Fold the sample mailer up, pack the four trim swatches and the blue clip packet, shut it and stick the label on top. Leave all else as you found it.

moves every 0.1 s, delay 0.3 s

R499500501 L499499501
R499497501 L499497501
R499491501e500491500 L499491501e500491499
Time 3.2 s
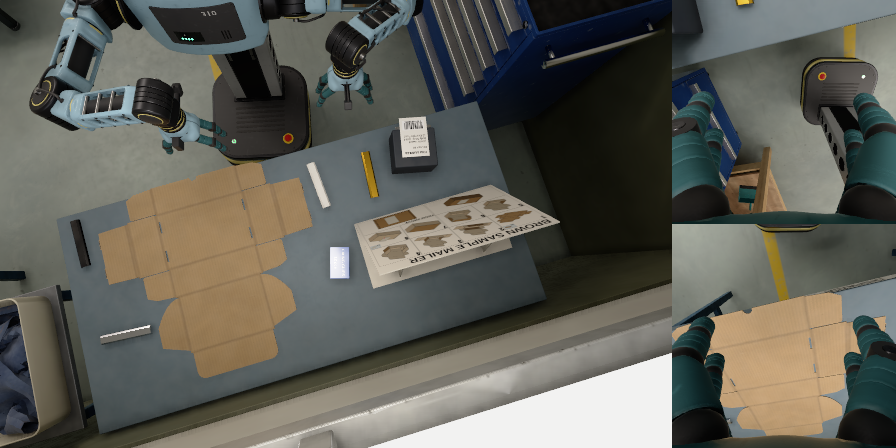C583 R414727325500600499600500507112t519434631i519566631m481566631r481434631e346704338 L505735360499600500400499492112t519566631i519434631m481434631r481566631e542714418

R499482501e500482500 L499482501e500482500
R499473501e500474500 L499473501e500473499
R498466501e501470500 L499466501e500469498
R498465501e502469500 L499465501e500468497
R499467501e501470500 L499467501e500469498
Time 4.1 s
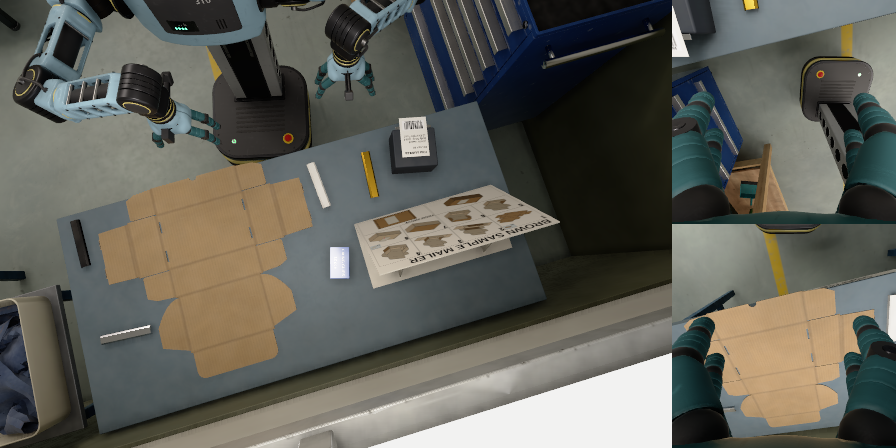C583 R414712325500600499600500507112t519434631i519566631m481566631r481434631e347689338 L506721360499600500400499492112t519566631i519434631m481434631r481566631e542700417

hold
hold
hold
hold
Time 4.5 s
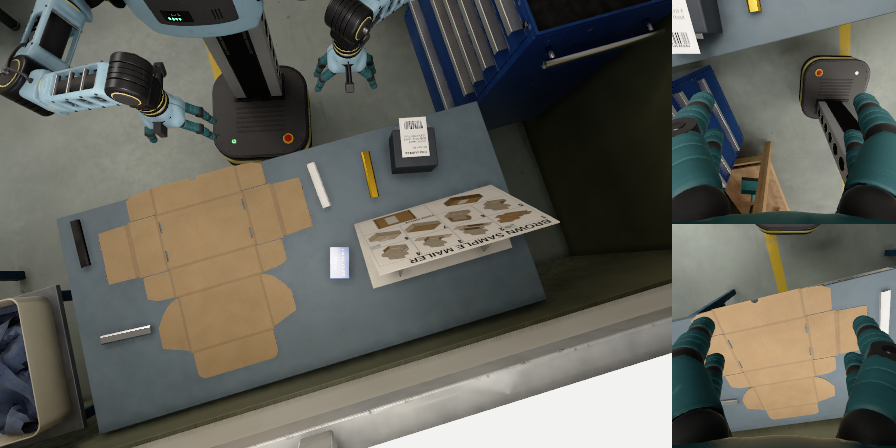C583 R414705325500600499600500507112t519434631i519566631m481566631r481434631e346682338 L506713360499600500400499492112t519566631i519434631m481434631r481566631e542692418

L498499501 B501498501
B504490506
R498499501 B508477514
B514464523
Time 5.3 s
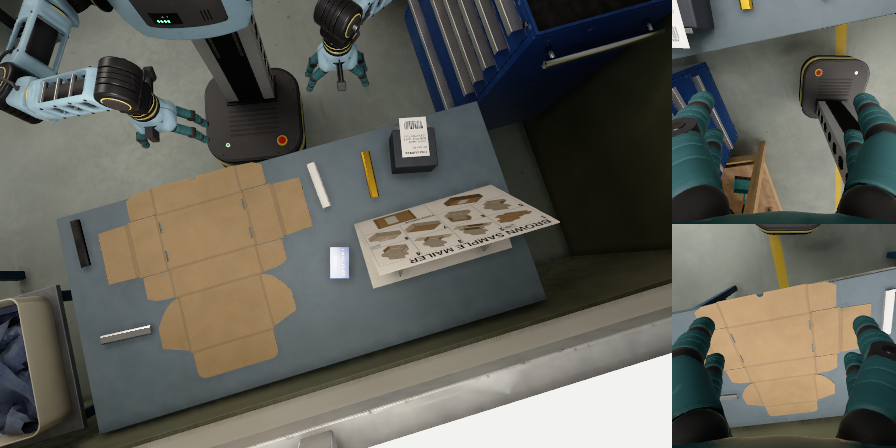C583 R407704319500600499599500512112t519434631i519566631m481566631r481434631e338682328 L496713359499600500401499486112t519566631i519434631m481434631r481566631e529691419

B522445535
B520451531
B516460525
B511472517
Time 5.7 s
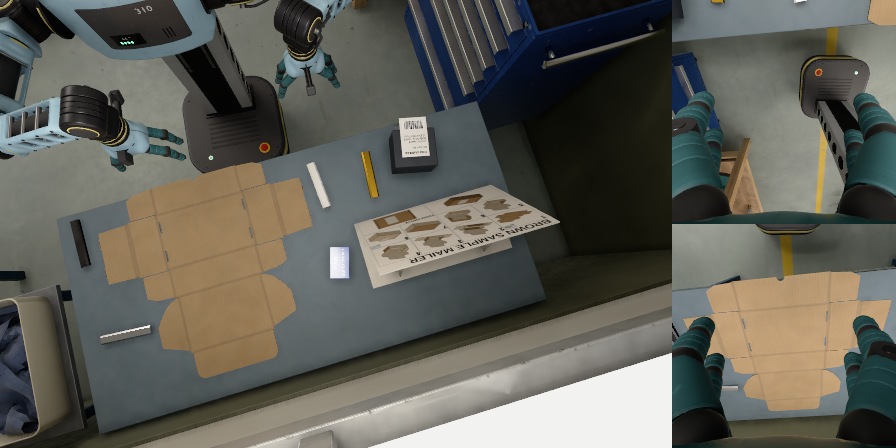C583 R395704307500600500597500523112t519434631i519566631m481566631r481434631e327681309 L479713356499600500403499476112t519566631i519434631m481434631r481566631e506692420

B505486509
hold
hold
hold
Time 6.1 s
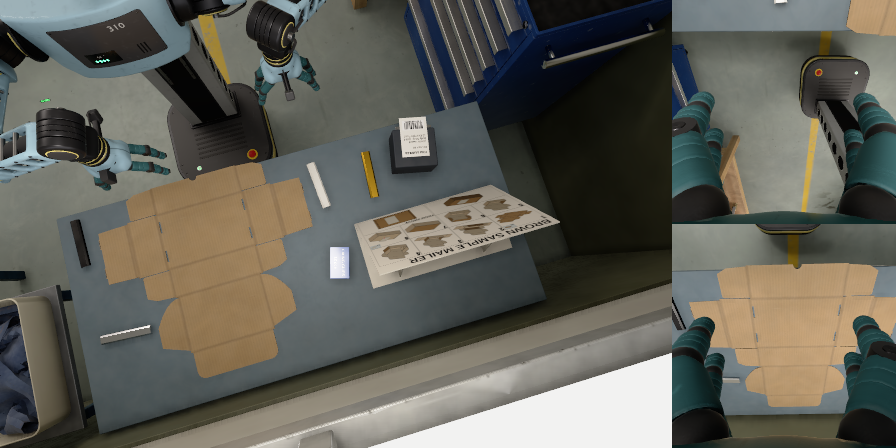C583 R389704299501600500596500528112t519434631i519566631m481566631r481434631e321681299 L470712353500600500404500471112t519566631i519434631m481434631r481566631e494692419

hold
hold
hold
hold
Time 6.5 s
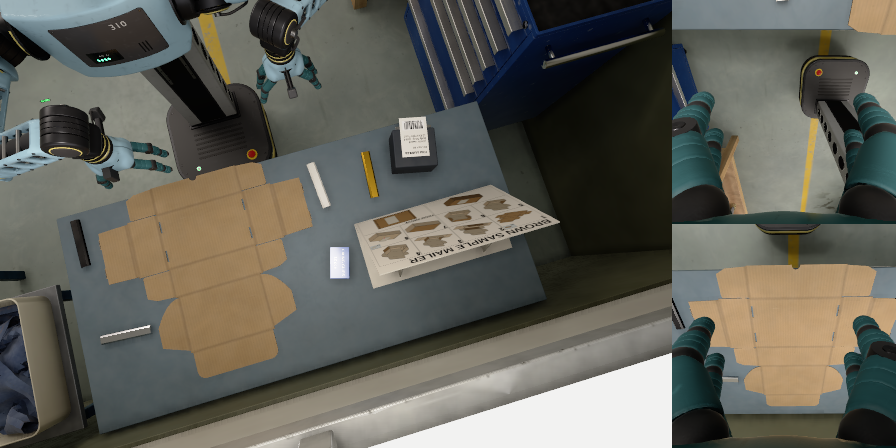C583 R391704301500600499596500528112t519434631i519566631m481566631r481434631e321681299 L472713355499600500404499471112t519566631i519434631m481434631r481566631e495692419

hold
R499498501 L499498501
R498493500e500494500 L498493500e500492499
R498485500e500485500 L498484500e500484499
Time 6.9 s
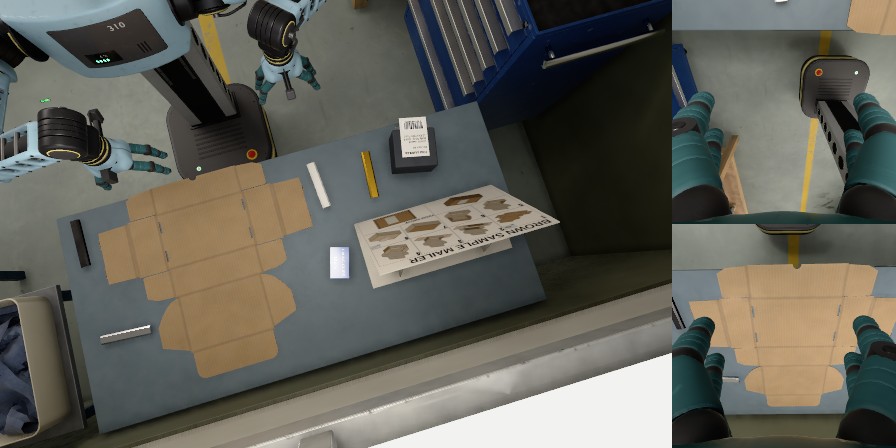C583 R390704300500600499596500528112t519434631i519566631m481566631r481434631e321681299 L472713354499600500404499471112t519566631i519434631m481434631r481566631e495692419

R498476501e501477500 L498476501e500476499
R499472501e501473500 L499472502e500473499
R499474501e500474500 L499473502e500473500
R499481501e500480500 L499480501e500479500
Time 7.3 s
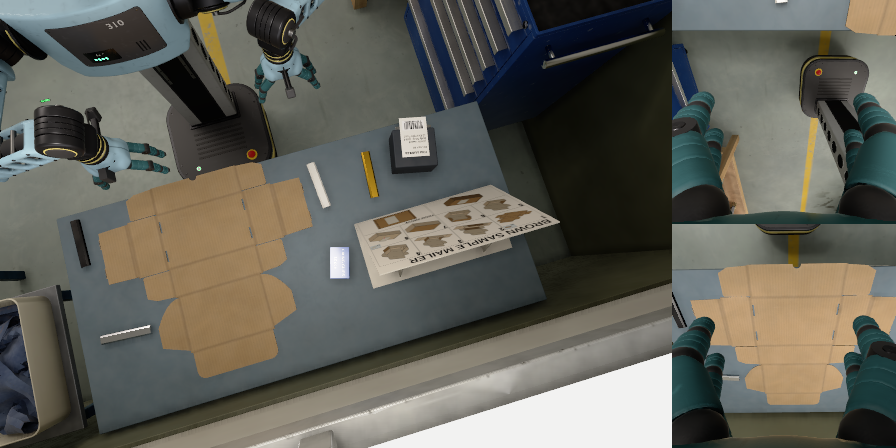C583 R390700300500600500596500528112t519434631i519566631m481566631r481434631e321677299 L472709354499600500404499471112t519566631i519434631m481434631r481566631e495688419

hold
hold
hold
hold
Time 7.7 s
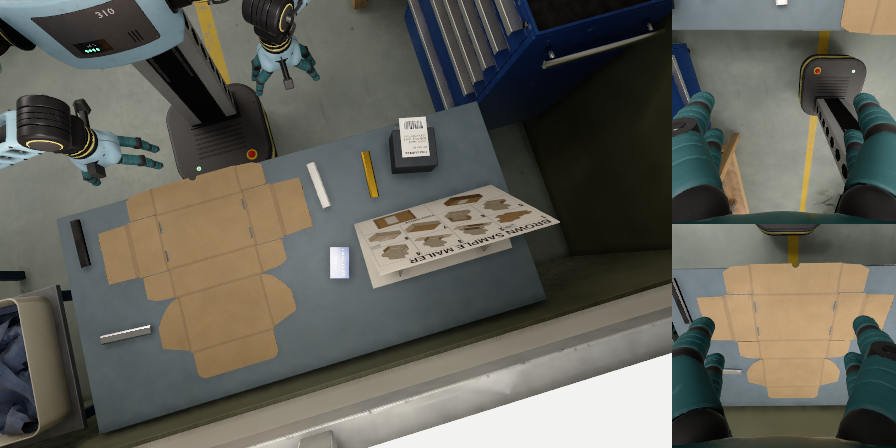C583 R390693300500600499596500528112t519434631i519566631m481566631r481434631e321670299 L472702354499600500404499471112t519566631i519434631m481434631r481566631e495681419

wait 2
L500502500
L503507499500501500500
L506514497499502499500
L509521496498503499500e497514505
L511528494498505499500e497519506
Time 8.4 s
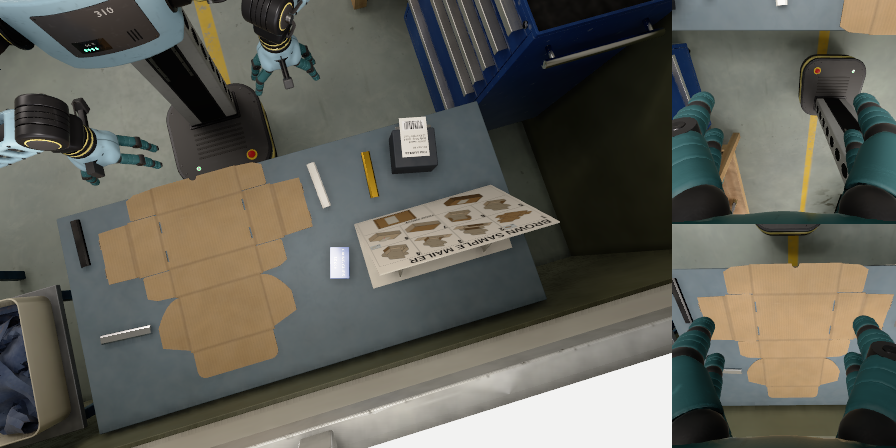C583 R390693300500600499596500528112t519434631i519566631m481566631r481434631e321670299 L472702354499600500404499471112t519566631i519434631m481434631r481566631e495681419

L512536493498507499500e496524506
L511543491497510498500e494528505
L508550489497513498500e493533504
L502555486496517498500e491538502
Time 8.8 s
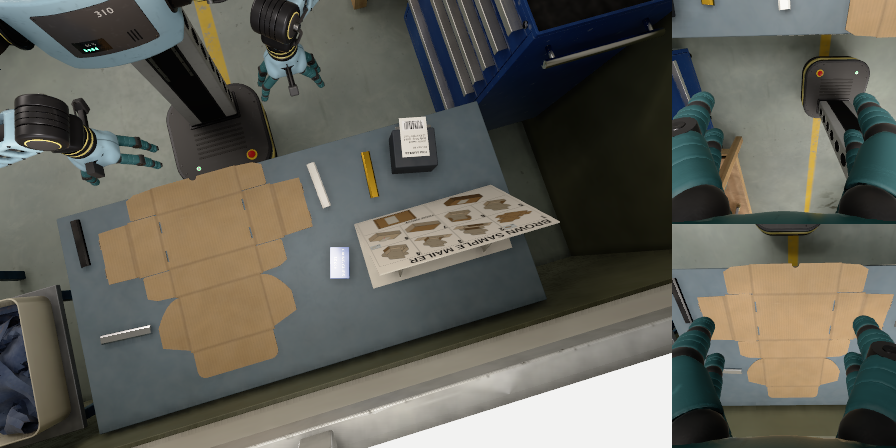C583 R390693300500600499596500528112t519434631i519566631m481566631r481434631e321670299 L475709352500600498403499475112t519566631i519434631m481434631r481566631e494686421

L494559483495521498500e489542498
L484562479494526497500e487545494
L473561474492530496500e485547489
L461558469491535495500e482548484
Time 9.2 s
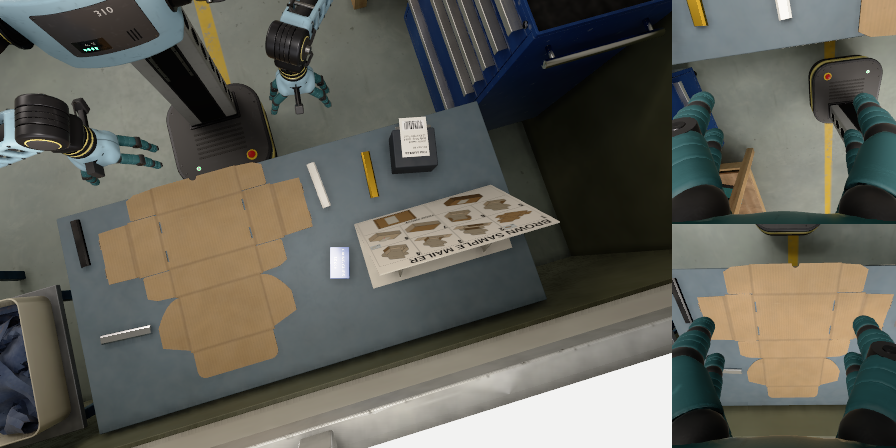C583 R390693300500600499596500528112t519434631i519566631m481566631r481434631e321670299 L478726348501600496401500490112t519566631i519434631m481434631r481566631e491697422

L449552465489538495500e480548479
L438544462487542494500e478545474
L428534461485544493500e478541471
L422524462483545492500e478536469
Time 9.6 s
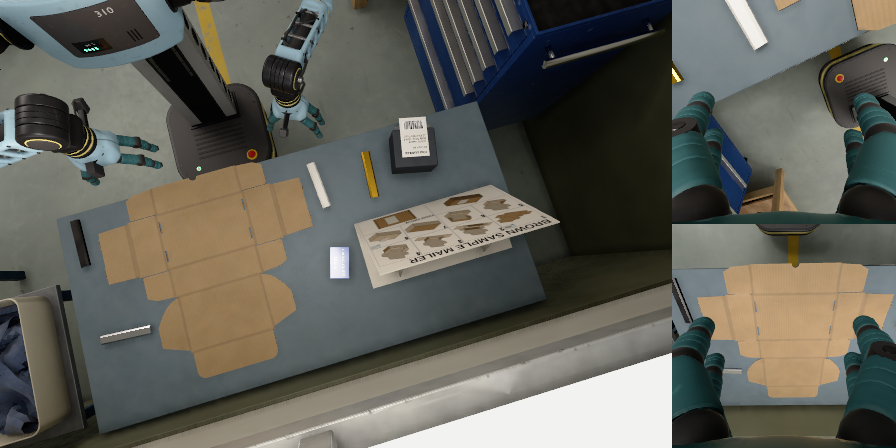C583 R390693300500600499596500528112t519434631i519566631m481566631r481434631e321670299 L470747339502599488403505524112t519566631i519434631m481434631r481566631e486712417

L418515465482545492500e478530467
L418506470481543491500e479525468
L420499475481541491500e481519469
L426494481482538491500e483515471
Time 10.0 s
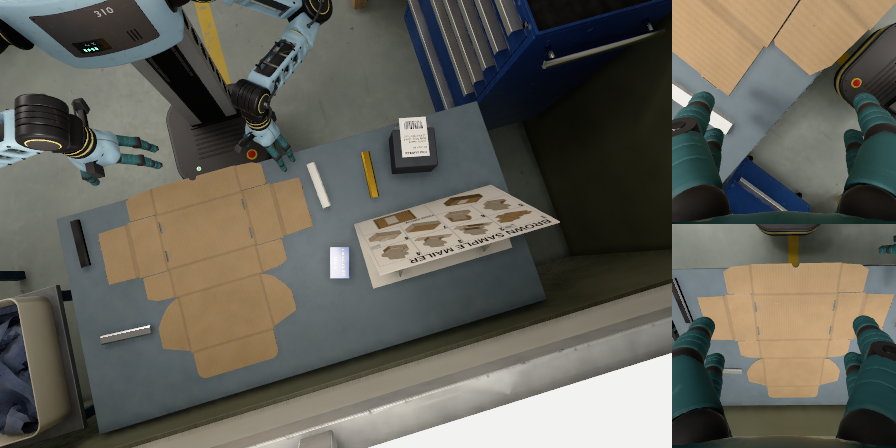C583 R390693300500600499596500528112t519434631i519566631m481566631r481434631e321670299 L447758326501596473427519565112t519566631i519434631m481434631r481566631e479725406

L434491487483533492500e486511474
L444490491485528493500e488508478
L455491495488522495500e491505483
R499499501 L468492498491516496500e494503488
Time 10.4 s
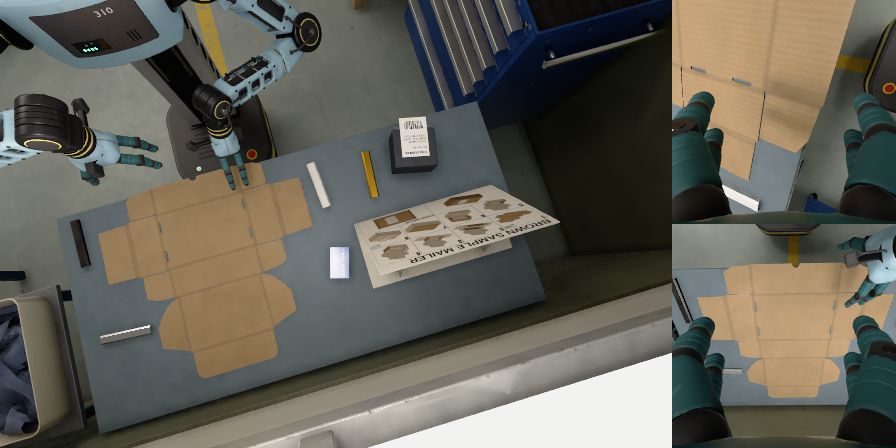C583 R390693300500600499596500528112t519434631i519566631m481566631r481434631e321670299 L422758317495589455465541585112t519566631i519434631m481434631r481566631e473731396

L481495500
hold
L497499501499502500500
hold
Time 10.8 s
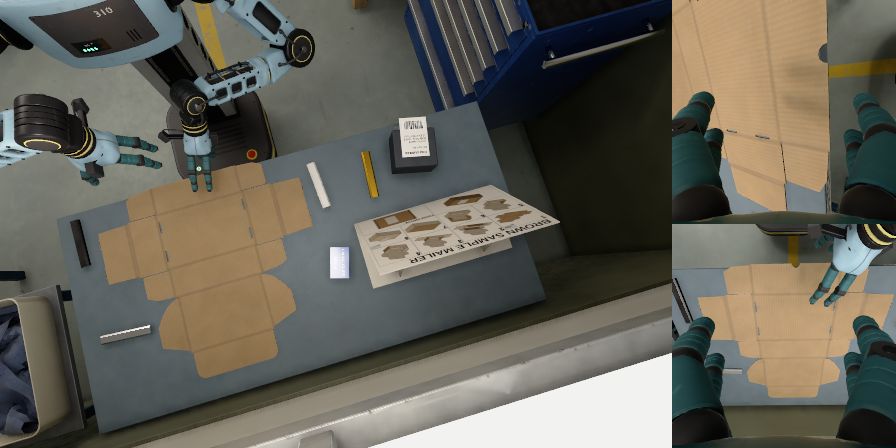C583 R390693300500600499596500528112t519434631i519566631m481566631r481434631e321670299 L407756315489583446489553584112t519566631i519434631m481434631r481566631e470733391

hold
hold
hold
hold
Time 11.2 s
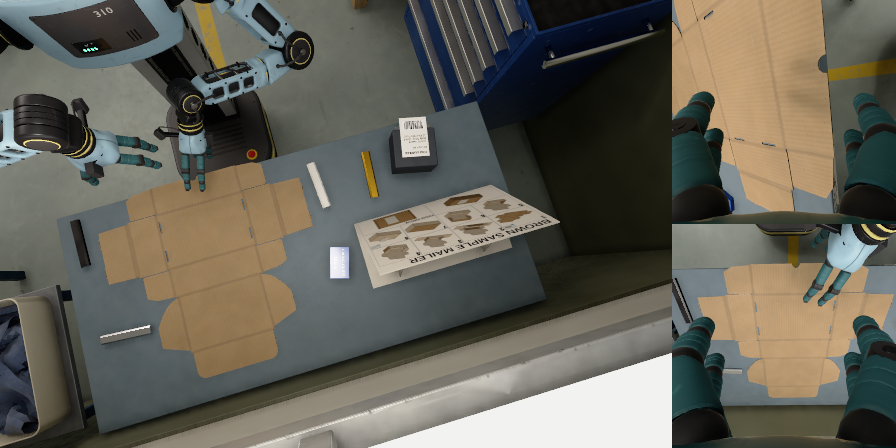C583 R390693300500600499596500528112t519434631i519566631m481566631r481434631e321670299 L406755315488582445492555583112t519566631i519434631m481434631r481566631e470733391

L499499501
hold
L498499501
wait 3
R500513493t500501500i500499500m500499500r500501500e495499500 L499503502498500500500t500496500i500504500m500504500r500496500
R501527485t500505502i500492503m500492503r500508503e490498500 L498506504496501499500t500494502i500509503m500509503r500491503
R501538479t500504500i500496500m500496500r500504500e487496500 L497509506494501498500t500496500i500504500m500504500r500496500
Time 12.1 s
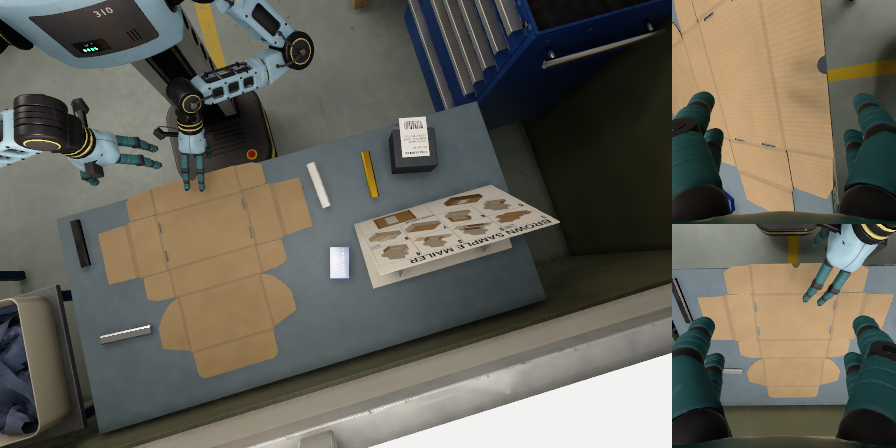C583 R390693300500600499596500528112t519434631i519566631m481566631r481434631e321670299 L406755315487582445492555583112t519566631i519434631m481434631r481566631e470733391

R502542478t500507502i500489503m500489503r500511503e489495500 L497509506493502498500t500496500i500504500m500504500r500496500
R502542477t500502499i500499499m500499499r500501499e492494500 L497510506493502498500t500498499
R503543477t500505501i500493502m500493502r500507502e496500500 L498510506493502498500t500492499i500508499m500508499r500492499
R502542476t500514502i500479502m500479502r500521502e499507499 L497510506493502498500t500495501i500507502m500507502r500493502
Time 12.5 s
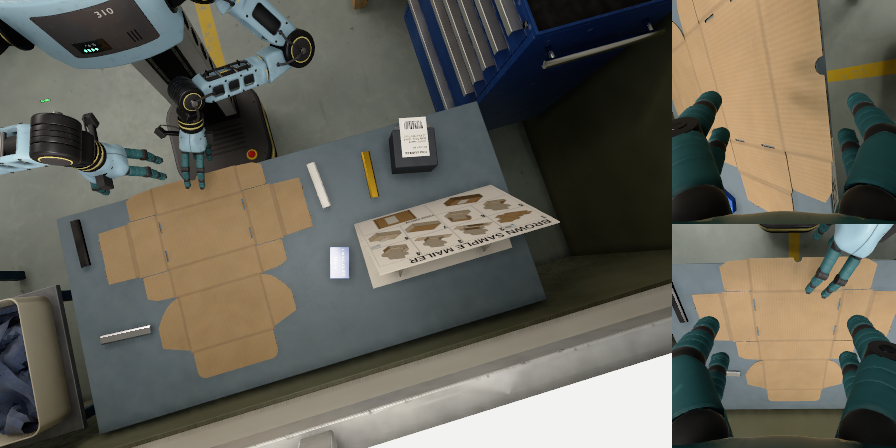C583 R391703294500600500596500528105t519439632i519560633m481560633r481440633e318669299 L405757316488579440493559580104t519561632i519440632m481440632r481560632e471733394

R501542475t500502499i500500498m500500498r500500498 L498510506494502498500t500487502i500521502m500521502r500479502
R501542475t500499498i500504497m500504497r500496497 L497509506494502498500t500496500i500506499m500506499r500494499
R501544476t500497497i500507496m500507496r500492496 L497510505494502498500t500492499i500506498m500506498r500494498
R502543477t500504500i500495500m500495500r500505500 L498509505493502498500i500499498m500499498r500501498
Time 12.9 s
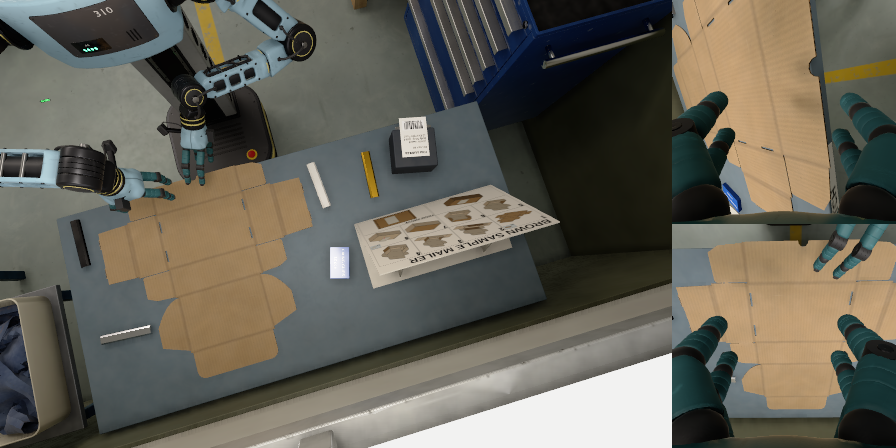C583 R392718286500600500596500528082t519449634i519547635m481547635r481453635e317670299 L405761317489575435497565576088t519553632i519448633m481448633r481552633e472732398

R503543477t500514501i500478501m500478501r500522501 L498509505493502498500t500494500i500508500m500508500r500492500
R503542477t500504501i500496501m500496501r500505501 L499509505493502498500t500498500i500503500m500503500r500497500
R503543477t500510500i500487500m500487500r500513500 L498510504494502498500t500496500i500504500m500504500r500496500
R502543477t500496499i500508498m500508498r500492498 L498510504493502498500t500497499i500503499m500503499r500497499
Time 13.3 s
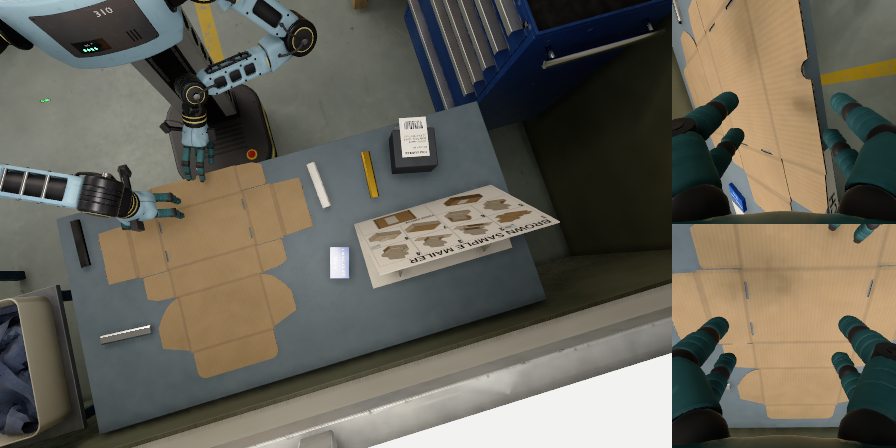C583 R393732278500600500596500528083t519450632i519548632m481548632r481451632e319677298 L404764319489570430500571571074t519545631i519455632m481455632r481545632e472732402

R502545477i500506498m500506498r500495498 L498510503493502498500t500496499i500504499m500504499r500497499
R502545477t500496499i500507498m500507498 L498510504493502498500t500496500r500496500
R502545476499499499500i500501499m500501499r500499499 L499509503494502498500t500495500i500505500m500505500r500495500
R502544477t500506500i500490500m500490500r500509500 L499509502494502498500t500495500i500505500m500505500r500495500
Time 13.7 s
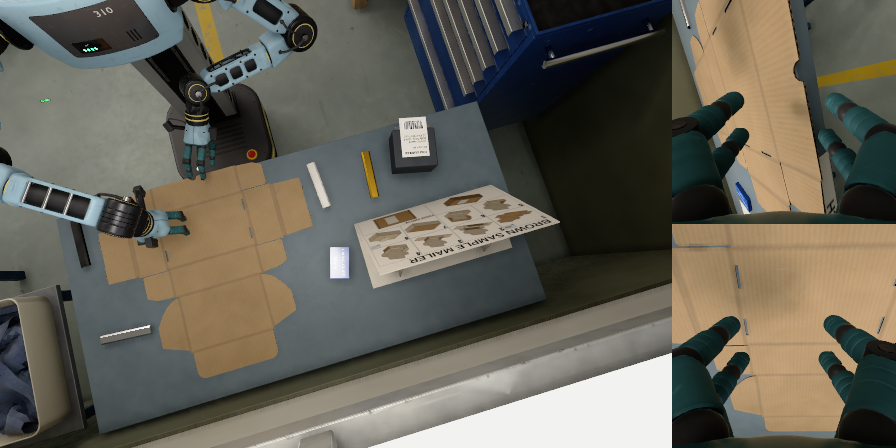C583 R394747270500600500596500528077t519453632i519545632m481545632r481455632e324683299 L403767320489565425503576565064t519541631i519460631m481460631r481540631e472732406

R502541478t500502500i500498500m500498500r500501500 L499509501494502498500t500495500i500505500m500505500r500495500
R501529485t500508500i500489500m500489500r500511500 L498507501t500494499i500509499m500509499r500491499
Rt500499500i500503500m500503500r500497500 L499504502497501499500t500487498i500520496m500520496r500480496
Lt500496499i500506499m500506499r500494499
